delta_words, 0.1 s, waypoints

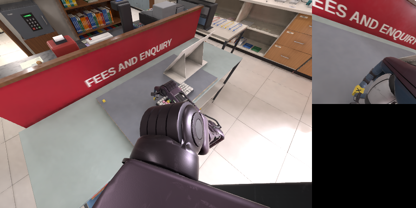R -5 583 467, -22 97 -7, -22 2 98, 4, tips 13 28 104, 13 52 105, 6 37 55, -8 34 49, -18 34 44. Base. Head -72 54. Camera 675, 0 81 58, 100 0 0

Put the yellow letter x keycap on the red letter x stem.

R right 36 up 4 near 18 tipnear 1 cw 30 tipright 1 close 4t500508498i501493498m500500499r500500500l500500500 B500501500 E502501
